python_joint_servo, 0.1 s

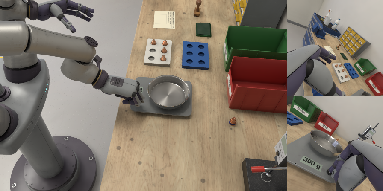R joints -24 29 109 76 -37 -68, 558 -111 936, 32 0 -95, 94 -15 32, 0, tips 23 49 88, 22 52 137, 5 36 99, -11 31 89. L joints -63 3 133 98 -80 16, 351 113 1116, 88 -30 -38, -29 -95 9, 106, tips 17 12 136, 28 -115 137, 5 -116 138, -18 -116 134. Camera 614 -694 1674, -3 64 -77, 100 5 0
right.servo_j([-0.414, 0.508, 1.909, 1.321, -0.648, -1.180])
right.gripper.move(0.000)
right.move_thumb(0.023, 0.049, 0.088)
right.move_index(0.022, 0.052, 0.137)
right.move_middle(0.005, 0.036, 0.099)
right.move_ring(-0.011, 0.031, 0.089)
left.servo_j([-1.092, 0.049, 2.327, 1.710, -1.399, 0.286])
left.gripper.move(0.106)
left.move_thumb(0.017, 0.012, 0.136)
left.move_index(0.028, -0.115, 0.137)
left.move_middle(0.005, -0.116, 0.138)
left.move_ring(-0.018, -0.116, 0.134)

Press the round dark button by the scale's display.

right.servo_j([-0.414, 0.461, 1.858, 1.449, -0.630, -1.339])
right.move_thumb(0.023, 0.048, 0.088)
right.move_index(0.023, 0.052, 0.137)
right.move_ring(-0.011, 0.031, 0.088)
